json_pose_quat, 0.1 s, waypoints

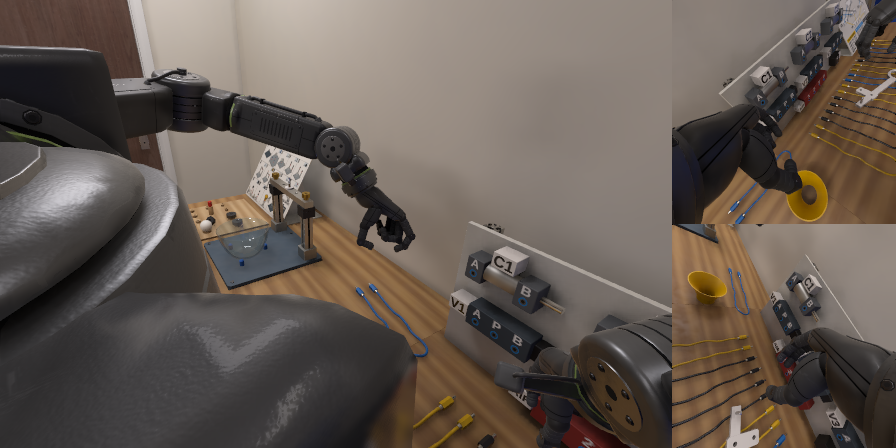R 408 -311 249, 0 0 -100, 94 34 0, 35, tips 13 16 104, 20 63 105, 5 63 105, -8 34 55, -18 33 50. L 517 -18 287, -30 -17 -94, -71 69 10, 22, tips 13 -15 90, 14 -63 91, 5 -37 62, -8 -33 56, -18 -33 50. Base. Camera 84 -303 590, 66 61 -44, 69 -73 2
{"right": {"position": [0.408, -0.311, 0.249], "rotation": [0.001, -0.575, -0.818, 0.002], "gripper": 0.035, "thumb": [0.013, 0.016, 0.104], "index": [0.020, 0.063, 0.105], "middle": [0.005, 0.063, 0.105], "ring": [-0.008, 0.034, 0.055], "little": [-0.018, 0.033, 0.050]}, "left": {"position": [0.517, -0.018, 0.287], "rotation": [0.171, 0.390, -0.904, 0.018], "gripper": 0.022, "thumb": [0.013, -0.015, 0.090], "index": [0.014, -0.063, 0.091], "middle": [0.005, -0.037, 0.062], "ring": [-0.008, -0.033, 0.056], "little": [-0.018, -0.033, 0.050]}, "base": [0.000, 0.000, 0.000]}

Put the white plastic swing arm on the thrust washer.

{"right": {"position": [0.404, -0.321, 0.242], "rotation": [0.001, -0.482, -0.876, -0.002], "middle": [0.006, 0.062, 0.105], "ring": [-0.008, 0.034, 0.054], "little": [-0.018, 0.032, 0.049]}, "left": {"position": [0.518, -0.018, 0.287], "rotation": [0.166, 0.390, -0.905, 0.017], "thumb": [0.013, -0.014, 0.090], "index": [0.013, -0.064, 0.092], "little": [-0.017, -0.033, 0.050]}, "base": [0.000, -0.001, 0.000]}
